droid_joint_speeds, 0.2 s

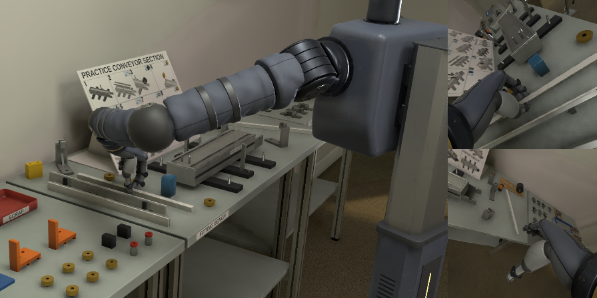R joints -7 52 38 130 62 -98 12, 390 -430 223, 0 0 -100, 100 0 0, 96, tips 15 -12 123, 21 106 124, 4 106 125, -13 107 122, -28 104 102. L joints 45 64 -62 87 107 -56 -66, 494 325 18, -1 0 -100, -31 95 1, 9, tips 15 -32 124, 24 -56 125, 6 -56 125, -10 -40 66, -22 -39 59. Torso joints 752. Base. Camera -747 1254 684, 67 -67 -33, -69 -72 7

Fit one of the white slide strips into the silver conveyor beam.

[0.00, 0.00, 0.01, 0.00, 0.00, 0.00, 0.00, 0.00, 0.000, 0.000, 0.000, 0.000, 0.000, 0.000, 0.000, 0.000, 0.000, 0.000, 0.000, 0.000, 0.000, 0.000, 0.000, 0.00, 0.00, 0.00, 0.01, 0.00, 0.00, 0.00, 1.00, 0.005, -0.021, -0.005, -0.001, 0.009, 0.000, 0.000, 0.005, -0.004, 0.000, 0.000, -0.005, 0.001, -0.005, -0.007, 0.000, 0.000, 0.000, 0.00]
